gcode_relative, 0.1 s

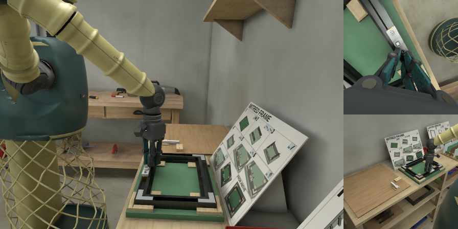R 649 -355 932, 0 -1 -100, -74 67 -1, 13. Camera 813 -1078 1294, -13 96 -25, 99 14 3

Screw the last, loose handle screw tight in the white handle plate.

G91 G1 X-2.0 Y0.6 Z-0.1 A0.0 B0.0 C5.7 S23.0
